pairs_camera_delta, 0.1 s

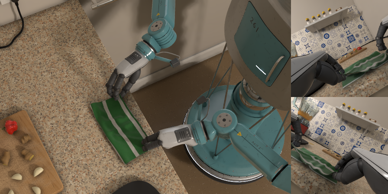R -79 -7 1294, -34 82 46, -69 11 -72, 9, tips 15 35 124, 21 59 125, 4 59 125. L 8 130 1231, -66 31 68, 69 -11 72, 1, tips 15 -39 124, 21 -56 126, 4 -54 125. Camera 2094, 4 -44 -90

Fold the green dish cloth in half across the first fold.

R: position x=+11 y=-11 z=-9 rotation rx=+1.8 ry=+2.9 rz=-1.3 grip=+8 thumb thumb_x=+0 thumb_y=-6 thumb_z=+0 index index_x=+0 index_y=+6 index_z=+0 middle middle_x=+0 middle_y=+6 middle_z=+0 | L: position x=+11 y=-11 z=-8 rotation rx=+1.8 ry=+2.9 rz=-1.3 grip=+11 thumb thumb_x=+0 thumb_y=+8 thumb_z=+0 index index_x=+0 index_y=-7 index_z=-1 middle middle_x=+0 middle_y=-7 middle_z=+0
